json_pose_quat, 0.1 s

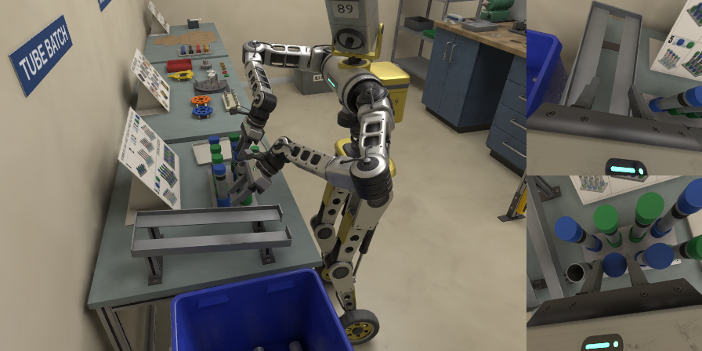R 439 9 997, 49 3 -87, 7 -100 0, 40. L 476 266 1000, 76 5 -65, 6 -100 0, 53. Base. Camera 482 1165 1665, -9 -83 -55, -99 13 -4
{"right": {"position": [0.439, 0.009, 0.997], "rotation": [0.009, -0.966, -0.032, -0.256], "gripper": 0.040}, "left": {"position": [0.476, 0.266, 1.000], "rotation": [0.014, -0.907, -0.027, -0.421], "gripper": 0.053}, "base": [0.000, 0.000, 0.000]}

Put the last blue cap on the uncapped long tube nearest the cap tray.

{"right": {"rotation": [0.010, -0.966, -0.032, -0.256], "gripper": 0.056}}
